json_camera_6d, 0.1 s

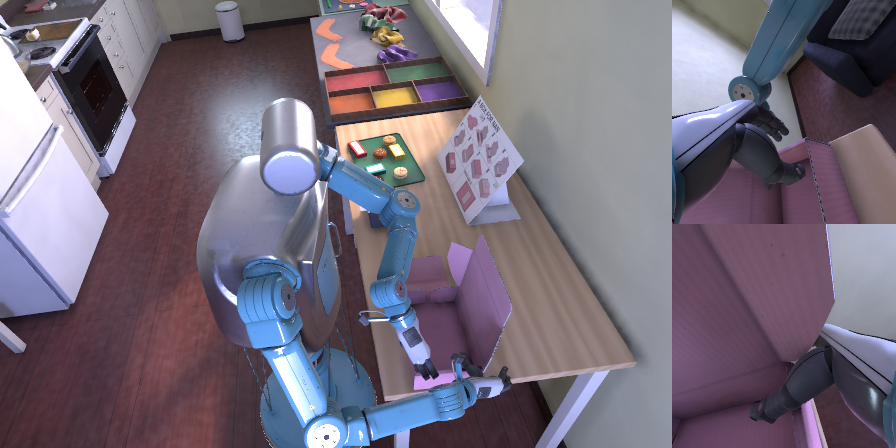R 385 368 1174, 19 -25 95, 94 31 -10, 96, tips 21 -9 123, 21 104 125, 4 106 126. L 212 349 1128, 30 61 74, -42 -61 67, 53, tips 15 -14 124, 21 -81 126, 4 -81 125. Base. Camera 1166, -9 -71 -70
{"right": {"position": [0.385, 0.368, 1.174], "rotation": [0.273, -0.917, -0.290, 0.944, 0.314, -0.103], "gripper": 0.096, "thumb": [0.021, -0.009, 0.123], "index": [0.021, 0.104, 0.125], "middle": [0.004, 0.106, 0.126]}, "left": {"position": [0.212, 0.349, 1.128], "rotation": [-0.859, 0.508, -0.072, -0.417, -0.610, 0.673], "gripper": 0.053, "thumb": [0.015, -0.014, 0.124], "index": [0.021, -0.081, 0.126], "middle": [0.004, -0.081, 0.125]}, "base": [0.000, 0.000, 0.000]}

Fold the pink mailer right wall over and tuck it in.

{"right": {"position": [0.384, 0.375, 1.181], "rotation": [0.256, -0.920, -0.298, 0.949, 0.297, -0.102], "gripper": 0.096, "thumb": [0.012, -0.006, 0.123], "index": [0.021, 0.106, 0.124], "middle": [0.004, 0.107, 0.125]}, "left": {"position": [0.216, 0.359, 1.124], "rotation": [-0.908, 0.387, 0.163, -0.166, -0.686, 0.708], "gripper": 0.047, "thumb": [0.015, -0.017, 0.124], "index": [0.021, -0.079, 0.126], "middle": [0.004, -0.079, 0.125]}, "base": [0.000, 0.000, 0.000]}
